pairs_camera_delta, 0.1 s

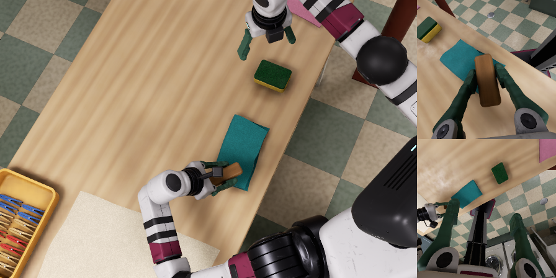R 129 -210 1129, 7 32 94, 94 -33 4, 100. L 47 92 1319, 69 -9 72, 44 84 -33, 33. Camera 2216, -7 -33 -94

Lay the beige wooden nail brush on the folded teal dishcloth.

R: position x=+0 y=+0 z=+0 rotation rx=-0.1 ry=+0.0 rz=+0.0 | L: position x=+9 y=-12 z=+5 rotation rx=+0.6 ry=+2.8 rz=+8.0 grip=-8
